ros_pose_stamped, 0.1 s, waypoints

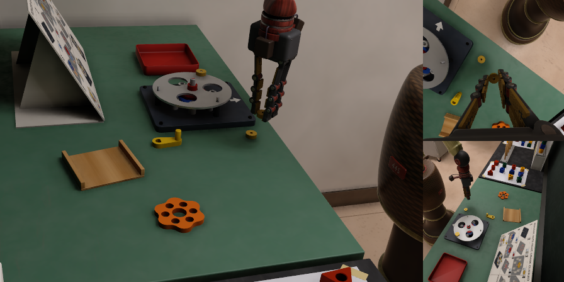R 514 -85 107, 1 -1 -100, -58 81 -1, 23. Camera 1029 952 693, -31 -80 -51, -95 31 9
pose: {position: {x: 0.5140, y: -0.0846, z: 0.1069}, orientation: {x: -0.307, y: 0.952, z: -0.005, w: 0.001}}
gripper: {position: 0.0230}

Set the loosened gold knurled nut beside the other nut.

pose: {position: {x: 0.5122, y: -0.0791, z: 0.0712}, orientation: {x: -0.294, y: 0.956, z: 0.000, w: 0.001}}
gripper: {position: 0.0133}
